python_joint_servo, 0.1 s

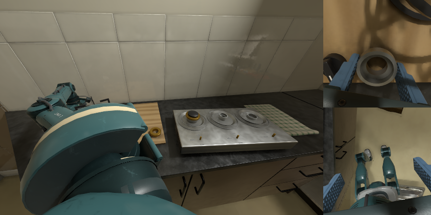R joints 140 21 -97 70 -48 115 -124, 403 -107 479, 0 0 -100, 0 -100 0, 110. L joints 105 124 -100 35 83 -85 -122, -105 797 43, 0 0 -100, -58 -82 0, 56. Torso joints 408. Base. Head 60 34. Camera 73 77 494, 41 72 -56, 87 -50 0
right.servo_j([2.446, 0.364, -1.696, 1.230, -0.831, 2.003, -2.159])
right.gripper.move(0.110)
left.servo_j([1.831, 2.158, -1.741, 0.616, 1.451, -1.481, -2.137])
left.gripper.move(0.056)
torso.move(0.408)
base.move(0.000, 0.000, 0.000)
head.move(1.051, 0.599)

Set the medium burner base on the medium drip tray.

left.servo_j([1.809, 2.160, -1.718, 0.624, 1.454, -1.493, -2.134])
left.gripper.move(0.051)
